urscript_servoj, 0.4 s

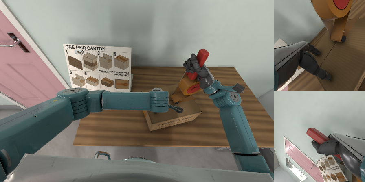R joints 9 22 -3 102 125 -46 4, 456 -144 1159, -7 96 28, 98 2 18, 0, tips 53 68 95, 20 40 72, 6 39 67. L joints 57 2 -87 93 16 -90 86, 420 -74 928, 1 -1 -100, -100 3 -1, 85, tips 15 4 125, 21 -94 127, 5 -98 125. Torso joints 404. Base. Head 4 54. Camera 110 5 1451, 59 4 -81, 7 -100 0
servoj([0.1488, 0.3868, -0.0534, 1.7773, 2.1886, -0.7978, 0.0689]) # right
rq_move(255) # right
set_thumb([0.053, 0.068, 0.095]) # right
set_index([0.020, 0.040, 0.072]) # right
set_middle([0.006, 0.039, 0.067]) # right
servoj([0.9892, 0.0405, -1.5163, 1.6240, 0.2730, -1.5727, 1.4996]) # left
rq_move(30) # left
set_thumb([0.015, 0.004, 0.125]) # left
set_index([0.021, -0.094, 0.127]) # left
set_middle([0.005, -0.098, 0.125]) # left
set_torso([0.404])
set_base([0.000, 0.000, 0.0000])
set_head([0.0701, 0.9423])

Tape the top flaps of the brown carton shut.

servoj([0.1443, 0.3819, -0.0582, 1.7861, 2.1821, -0.7908, 0.0687]) # right
set_thumb([0.048, 0.082, 0.086]) # right
set_index([0.019, 0.037, 0.069]) # right
set_middle([0.007, 0.041, 0.058]) # right
servoj([1.0120, 0.0444, -1.5061, 1.7431, 0.2076, -1.7181, 1.5463]) # left
rq_move(202) # left
set_thumb([0.017, -0.041, 0.120]) # left
set_index([0.021, -0.064, 0.123]) # left
set_middle([0.004, -0.076, 0.123]) # left
set_head([0.0683, 0.9428])
